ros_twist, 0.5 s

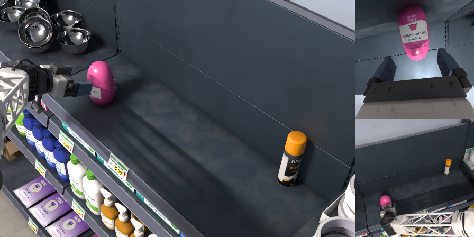R 574 578 117, 91 0 -42, 0 100 0, 94. Camera 43 -408 956, 51 54 -67, 74 -68 2

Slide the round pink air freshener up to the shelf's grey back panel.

twist: {linear: {x: 0.105, y: 0.004, z: -0.050}, angular: {x: 0.00, y: 0.00, z: 0.00}}
gripper: {position: 0.094}
